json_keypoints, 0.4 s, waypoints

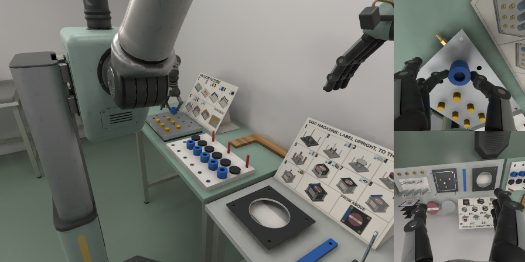R 402 -537 499, 0 0 -100, 0 100 0, 126, tips 0 -75 145, 23 74 147, 0 74 147, -23 74 147. L 539 624 53, -1 0 -100, 71 -71 -1, 37, tips 0 28 145, 23 -77 145, 0 -26 146, -23 -78 145. Base. Camera -68 -729 622, 45 77 -45, 87 -50 1
{"right": {"points": [402.5, -536.9, 619.3, 402.2, -610.0, 499.3, 402.2, -463.9, 499.3], "thumb": [0.0, -75.3, 145.1], "index": [23.0, 73.6, 146.7], "middle": [0.0, 73.6, 146.7], "ring": [-23.0, 73.6, 146.7]}, "left": {"points": [539.6, 623.1, 172.9, 558.8, 603.6, 52.7, 518.6, 643.6, 53.2], "thumb": [0.0, 28.4, 144.5], "index": [23.0, -77.3, 145.1], "middle": [0.0, -26.0, 146.0], "ring": [-23.0, -78.2, 144.7]}, "base": [0.0, 0.0, 0.000]}

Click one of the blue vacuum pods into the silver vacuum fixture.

{"right": {"points": [402.5, -537.0, 619.2, 402.4, -610.0, 499.1, 402.4, -463.9, 499.2]}, "left": {"points": [539.6, 622.8, 162.2, 553.7, 608.7, 42.0, 524.0, 638.4, 42.4], "thumb": [0.0, 13.2, 140.6], "index": [23.0, -78.2, 144.9], "middle": [0.0, -3.9, 138.5], "ring": [-23.0, -78.0, 144.7]}, "base": [0.0, 0.2, 0.000]}
